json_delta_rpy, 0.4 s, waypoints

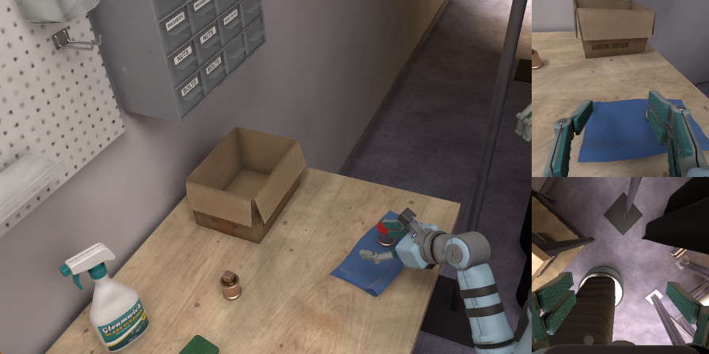R 552 -212 1055, 0 0 -100, 0 -100 0, 120. L 422 303 1000, 78 33 -53, 44 -89 9, 78. Camera -279 694 1855, 75 -17 -64, -30 -95 -10

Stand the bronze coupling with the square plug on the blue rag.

{"right": {"position": {"x": 1.0, "y": 0.6, "z": -0.4}, "rotation": {"roll": -0.1, "pitch": 0.0, "yaw": 0.0}}, "left": {"position": {"x": 11.2, "y": 156.4, "z": -35.3}, "rotation": {"roll": 3.9, "pitch": -3.4, "yaw": 7.1}}}
